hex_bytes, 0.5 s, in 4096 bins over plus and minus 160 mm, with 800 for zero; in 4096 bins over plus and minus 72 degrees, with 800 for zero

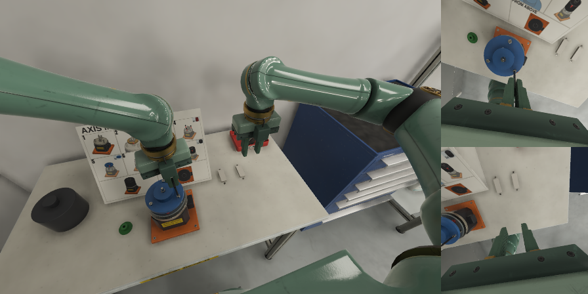R 88 365 340, 0 100 0, 96 0 28, 30. L -126 390 250, 0 100 0, 91 0 42, 4. Base. Camera 628, 0 72 70, 100 0 0

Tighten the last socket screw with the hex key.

800800800800800800BB37FE8038007FB800537FFF800800800
